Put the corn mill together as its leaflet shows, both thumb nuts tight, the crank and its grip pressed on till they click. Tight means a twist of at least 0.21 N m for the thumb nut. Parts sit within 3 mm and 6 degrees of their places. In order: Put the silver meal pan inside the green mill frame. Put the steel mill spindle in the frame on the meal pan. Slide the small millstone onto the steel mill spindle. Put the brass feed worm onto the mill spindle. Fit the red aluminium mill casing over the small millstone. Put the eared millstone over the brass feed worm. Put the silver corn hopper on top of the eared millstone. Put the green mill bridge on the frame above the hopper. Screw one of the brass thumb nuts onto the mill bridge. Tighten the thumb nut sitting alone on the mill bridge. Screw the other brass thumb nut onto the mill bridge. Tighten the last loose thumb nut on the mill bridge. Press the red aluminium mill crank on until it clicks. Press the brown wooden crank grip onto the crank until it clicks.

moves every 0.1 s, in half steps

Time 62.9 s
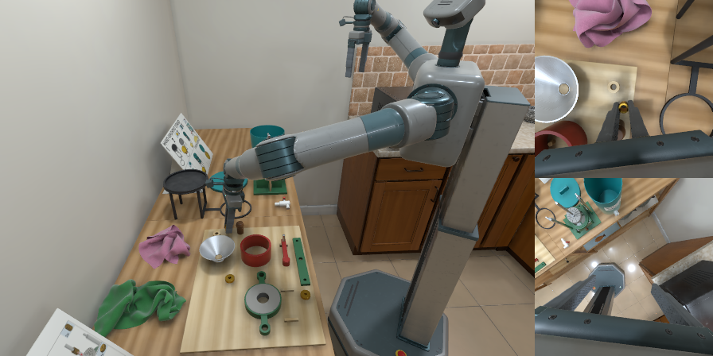C531 R597567591500600500563500577128e655529646 L458687470483598495470500595020e506578408

L506416513
L510394524
L516378535e495440503
Re492508501 L519370544e494436513
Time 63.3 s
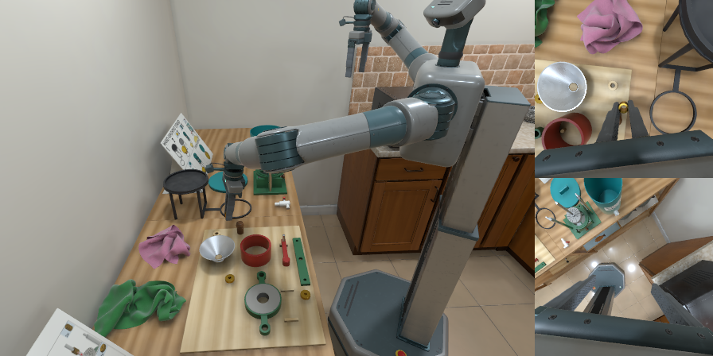C531 R597567591500600500563500577128e655529646 L459672473483598495470499595020e506571406

L522368550e493436519
L527376565e490444533
L533384579e488448549
L539400596e482454572
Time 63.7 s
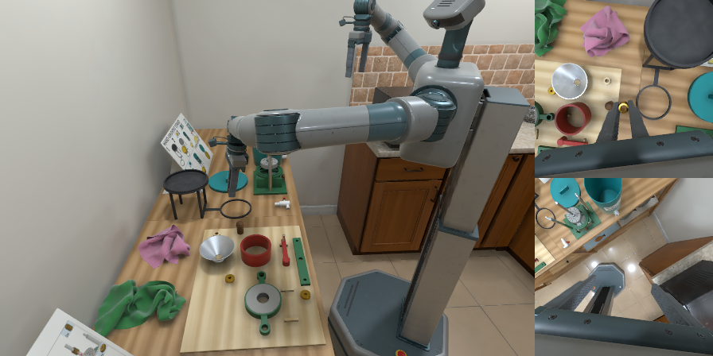C531 R597567591500600500563500577128e654530646 L463652483483598495470499595020e504561410

L543416609e481460586
L549434620e481466600
L553450629e483474611
L555456629
